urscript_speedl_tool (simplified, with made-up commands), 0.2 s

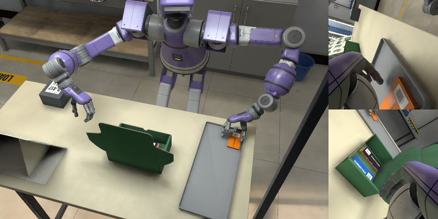R -357 926 812, -11 94 -34, 95 0 -30, 43, tips 15 18 124, 21 75 125, 4 76 125, -12 76 122. L 290 1092 818, -22 82 -52, 93 2 -36, 46, tips 14 -5 124, 15 -87 126, 6 -43 74, -10 -40 66. Base. Camera 1916, -1 74 67, 100 2 0

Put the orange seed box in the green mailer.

right: speedl(in_tool([0.000, 0.000, 0.000, 0.00, 0.00, 0.00]), a=5)
right: rq_move(141)
right: set_thumb([0.000, 0.000, 0.000])
right: set_index([0.000, 0.000, 0.000])
right: set_middle([0.000, 0.000, 0.000])
right: set_ring([0.000, 0.000, 0.000])
left: speedl(in_tool([-0.001, -0.029, 0.000, 0.00, 0.00, 0.00]), a=5)
left: rq_move(138)
left: set_thumb([0.000, 0.000, 0.000])
left: set_index([0.000, 0.000, 0.000])
left: set_middle([0.000, 0.000, 0.000])
left: set_ring([0.000, 0.000, 0.000])
set_base([0.000, 0.000, 0.00])
